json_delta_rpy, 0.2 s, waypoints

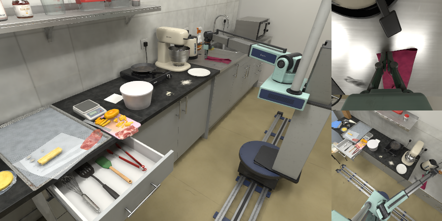R 870 -362 166, 0 0 -100, 8 -100 0, 2. Base. Camera -126 1579 834, 53 -66 -53, -78 -62 0

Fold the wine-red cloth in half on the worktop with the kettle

{"arm": {"position": {"x": -0.3, "y": 0.3, "z": 0.3}, "rotation": {"roll": 0.1, "pitch": -0.1, "yaw": 0.0}, "grip": 0.00}}
